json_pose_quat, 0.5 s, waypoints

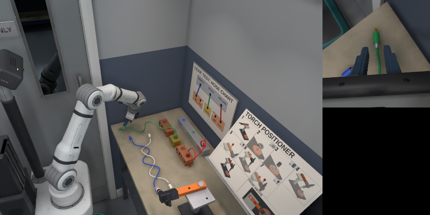R 433 359 912, -35 20 -91, 42 91 4, 26. Camera 260 -825 1975, 25 74 -62, 95 -30 4
{"arm": {"position": [0.433, 0.359, 0.912], "rotation": [0.197, -0.204, -0.957, -0.065], "gripper": 0.026}}

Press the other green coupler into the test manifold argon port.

{"arm": {"position": [0.424, 0.366, 0.903], "rotation": [0.216, -0.222, -0.949, -0.048]}}
